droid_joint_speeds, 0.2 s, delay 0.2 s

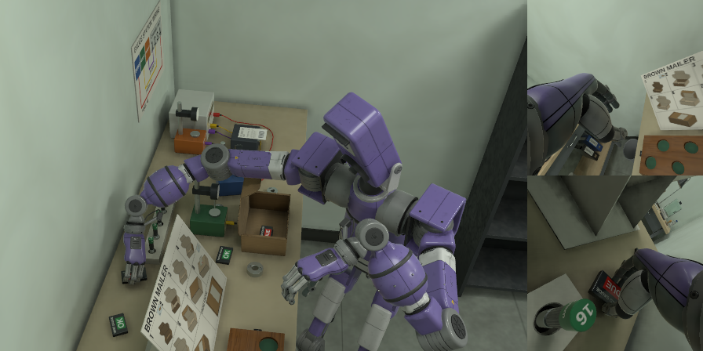R joints 91 72 -95 50 146 -53 -107, 492 -556 16, 22 -15 -96, 60 80 1, 42, tips 16 20 124, 21 76 125, 4 77 125, -12 71 122. L joints 100 33 -40 124 56 -93 43, 487 39 378, 33 -18 -93, -82 44 -37, 40, tips 15 -19 125, 21 -74 125, 4 -74 125, -12 -75 121. Torso joints 457. Base. Camera 1267 471 1425, -64 -45 -62, -61 79 5

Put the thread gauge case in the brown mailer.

[0.11, 0.08, 0.00, 0.12, -0.12, -0.02, 0.12, 0.72, 0.000, 0.000, 0.000, 0.000, 0.000, 0.000, 0.000, 0.000, 0.000, 0.000, 0.000, 0.000, 0.00, 0.00, 0.00, 0.01, 0.00, 0.00, 0.00, 0.58, 0.000, 0.000, 0.000, 0.000, 0.000, 0.000, 0.000, 0.000, 0.000, 0.000, 0.000, 0.000, 0.000, 0.000, 0.000, 0.00]
